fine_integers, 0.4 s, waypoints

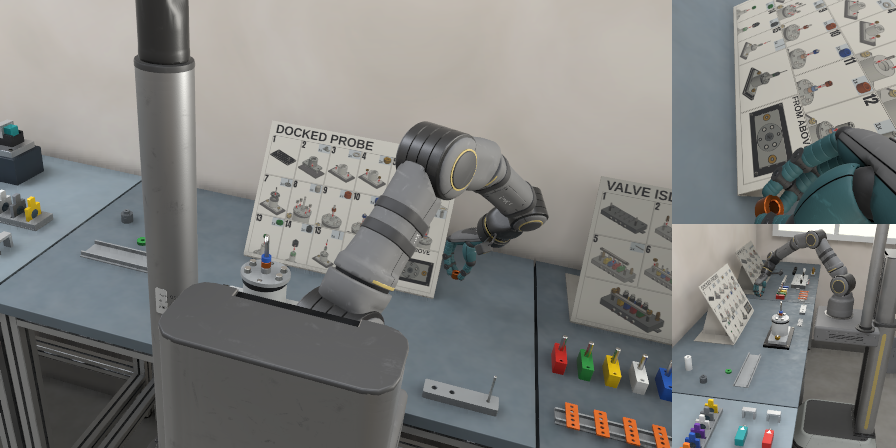R 507 -135 943, 0 -1 -100, 63 77 -1, 10, tips 13 27 104, 20 50 105, 5 50 105. Base. Camera -558 -126 1592, 85 19 -48, 27 -96 9
50676,-13490,94346,10573,29530,-119,1015,1292,2734,10424,2007,4987,10519,489,5031,10530,0,0,0

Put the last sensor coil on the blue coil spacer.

42589,2495,100941,4300,31140,-57,0,1381,3705,10128,1920,4556,10387,515,4533,10329,1,-4,0
